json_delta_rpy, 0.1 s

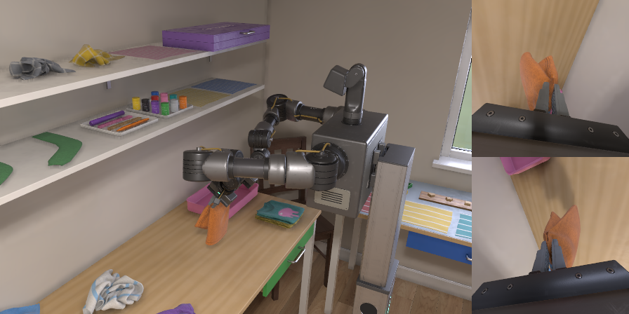R 542 -39 300, 57 16 -81, -82 0 -58, 7. L 547 108 298, 57 -19 -80, 82 -1 58, 7. Base. Camera -263 1439 1152, 43 -82 -38, -88 -47 2

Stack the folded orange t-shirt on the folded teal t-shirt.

{"right": {"grip": 0.04}, "left": {"grip": 0.04}, "base": {"forward": 0.0, "left": 0.0, "turn_left": -2.1}}
